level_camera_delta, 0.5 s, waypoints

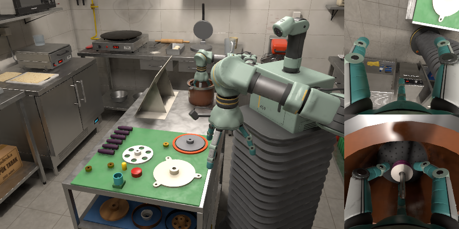R 167 719 1677, 0 100 0, 75 0 -66, 60, tips 0 -37 147, 33 19 147, -33 19 147. L 138 477 679, 0 100 0, -40 0 92, 142, tips 0 82 147, 71 -41 147, -71 -41 147. Base. Camera 779, -1 46 89, 100 3 0

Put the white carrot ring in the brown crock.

R484394475500500500499t500500500i500500500m500500500 L500500500500500500500 B500500500
